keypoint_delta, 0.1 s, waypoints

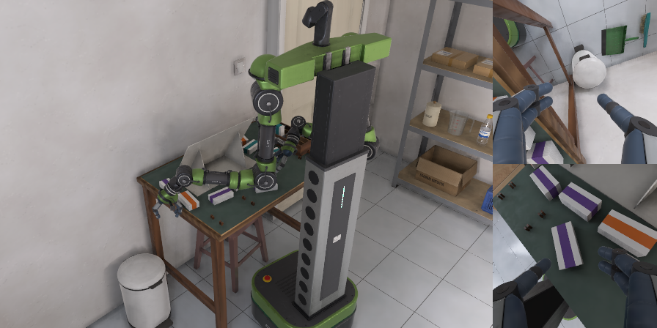R 135 1259 1870, -54 82 -17, -9 15 98, 69, tips 0 -44 145, 12 42 146, -12 42 146. L -363 1339 1610, -12 98 13, -94 -7 -34, 65, tips 0 42 146, 12 -40 146, -12 -40 147. Base. Camera 2168, 0 55 83, 100 0 0

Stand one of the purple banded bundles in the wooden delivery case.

R508528472504507502473481508t500500500i500500500m500500500 L500500500496499498505500501t500500500i500500500 B500500500
